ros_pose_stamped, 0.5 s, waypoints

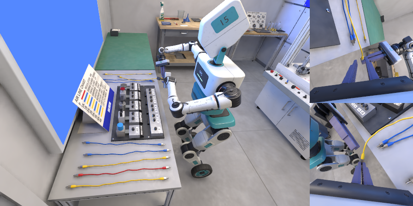R 301 -407 18, -7 61 -79, 73 -51 -46, 4. L 320 -337 50, 3 -87 -49, -8 -49 87, 32. Base. Camera 587 862 816, -13 -75 -65, -99 12 6
right_pose: {position: {x: 0.3010, y: -0.4066, z: 0.0177}, orientation: {x: -0.865, y: -0.385, z: -0.099, w: 0.308}}
right_gripper: {position: 0.0044}
left_pose: {position: {x: 0.3205, y: -0.3368, z: 0.0503}, orientation: {x: 0.862, y: -0.027, z: 0.033, w: 0.504}}
left_gripper: {position: 0.0316}
base: {forward: 0.0000, left: 0.0000, turn_left: 0.000}

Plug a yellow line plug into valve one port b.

right_pose: {position: {x: 0.3011, y: -0.4067, z: 0.0177}, orientation: {x: -0.865, y: -0.385, z: -0.099, w: 0.307}}
right_gripper: {position: 0.0000}
left_pose: {position: {x: 0.3216, y: -0.3756, z: 0.0316}, orientation: {x: 0.862, y: -0.027, z: 0.033, w: 0.504}}
